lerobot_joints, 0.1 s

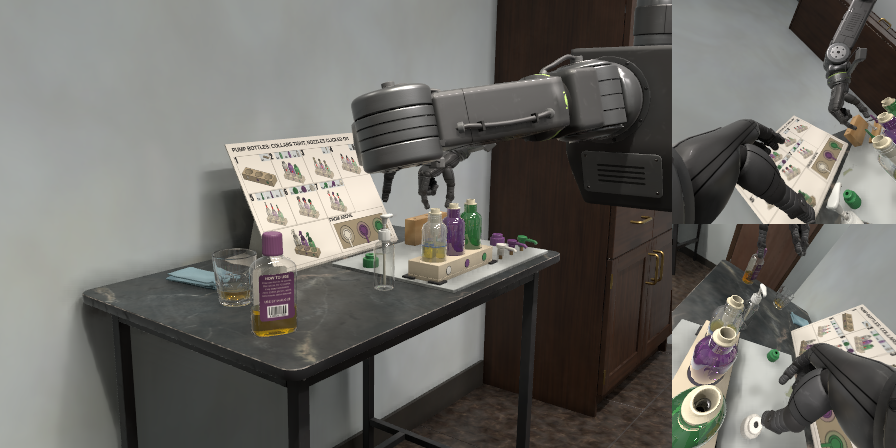R joints 104 46 -120 104 105 -31 -12, 519 -111 132, -1 3 -100, 50 87 2, 25, tips 13 10 105, 13 59 105, 5 37 63, -9 34 56, -18 33 50. L joints 76 76 -91 134 6 -17 75, 476 136 220, 47 -43 -77, -57 51 -64, 80, tips 13 7 104, 18 -86 105, 3 -85 106, -11 -86 103, -24 -86 87. Torso joints 657. Base. Camera -310 1153 397, 65 -73 -20, -75 -66 -1
{"right_j1.pos": 104.0, "right_j2.pos": 45.6, "right_j3.pos": -119.6, "right_j4.pos": 103.5, "right_j5.pos": 104.7, "right_j6.pos": -31.2, "right_j7.pos": -11.7, "right_grip.pos": 31, "right_thumb_x.pos": 13.0, "right_thumb_y.pos": 9.7, "right_thumb_z.pos": 104.6, "right_index_x.pos": 13.2, "right_index_y.pos": 58.5, "right_index_z.pos": 105.4, "right_middle_x.pos": 5.2, "right_middle_y.pos": 36.7, "right_middle_z.pos": 62.8, "right_ring_x.pos": -8.6, "right_ring_y.pos": 33.5, "right_ring_z.pos": 55.9, "right_little_x.pos": -17.9, "right_little_y.pos": 33.0, "right_little_z.pos": 49.7, "left_j1.pos": 76.3, "left_j2.pos": 76.0, "left_j3.pos": -91.3, "left_j4.pos": 133.9, "left_j5.pos": 5.6, "left_j6.pos": -17.3, "left_j7.pos": 75.1, "left_grip.pos": 99, "left_thumb_x.pos": 12.7, "left_thumb_y.pos": 6.9, "left_thumb_z.pos": 104.4, "left_index_x.pos": 18.2, "left_index_y.pos": -86.0, "left_index_z.pos": 105.3, "left_middle_x.pos": 3.5, "left_middle_y.pos": -85.3, "left_middle_z.pos": 105.7, "left_ring_x.pos": -10.9, "left_ring_y.pos": -85.5, "left_ring_z.pos": 102.5, "left_little_x.pos": -23.5, "left_little_y.pos": -85.6, "left_little_z.pos": 87.0, "t1.pos": 657.1, "forward.pos": 0.0, "left.pos": 0.0, "turn_left.pos": 0.0}

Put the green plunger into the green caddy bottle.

{"right_j1.pos": 96.5, "right_j2.pos": 48.2, "right_j3.pos": -115.6, "right_j4.pos": 93.5, "right_j5.pos": 112.2, "right_j6.pos": -34.2, "right_j7.pos": -28.5, "right_grip.pos": 18, "right_thumb_x.pos": 12.0, "right_thumb_y.pos": 20.7, "right_thumb_z.pos": 104.6, "right_index_x.pos": 12.2, "right_index_y.pos": 56.5, "right_index_z.pos": 105.4, "right_middle_x.pos": 4.8, "right_middle_y.pos": 36.0, "right_middle_z.pos": 63.6, "right_ring_x.pos": -8.6, "right_ring_y.pos": 34.3, "right_ring_z.pos": 54.9, "right_little_x.pos": -17.7, "right_little_y.pos": 32.9, "right_little_z.pos": 49.7, "left_j1.pos": 76.5, "left_j2.pos": 76.0, "left_j3.pos": -91.2, "left_j4.pos": 133.9, "left_j5.pos": 5.7, "left_j6.pos": -17.2, "left_j7.pos": 75.1, "left_grip.pos": 99, "left_thumb_x.pos": 13.3, "left_thumb_y.pos": 7.2, "left_thumb_z.pos": 104.6, "left_index_x.pos": 18.1, "left_index_y.pos": -86.0, "left_index_z.pos": 105.4, "left_middle_x.pos": 3.5, "left_middle_y.pos": -85.5, "left_middle_z.pos": 105.7, "left_ring_x.pos": -10.9, "left_ring_y.pos": -85.7, "left_ring_z.pos": 102.5, "left_little_x.pos": -23.4, "left_little_y.pos": -85.7, "left_little_z.pos": 87.4, "t1.pos": 656.0, "forward.pos": -0.1, "left.pos": -0.2, "turn_left.pos": 0.0}
